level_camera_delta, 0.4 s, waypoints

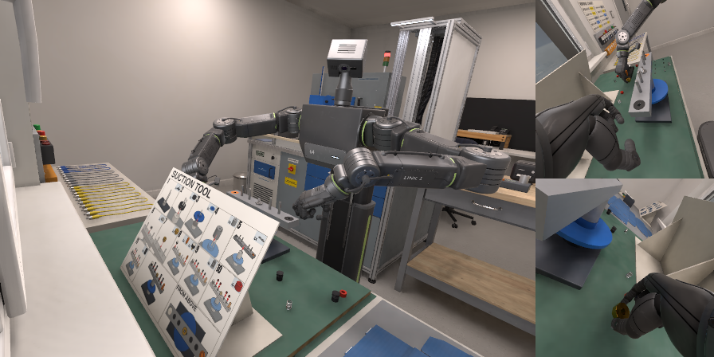R -181 418 841, 0 100 0, 40 0 -92, 12, tips 13 23 104, 14 57 105, 5 37 54, -8 34 48, -18 34 43. L 135 291 676, 6 96 26, 97 0 -23, 17, tips 14 -19 90, 14 -60 92, 5 -37 62, -8 -34 55, -18 -33 50. Base. Camera 1273, 2 27 96, 100 -8 0

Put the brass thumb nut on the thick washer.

R500495500500500500488t501513497i502488497m500500500r500501499l500501500 L500501501500500500499t499500500m500500500r500500500l500500500 B500500500
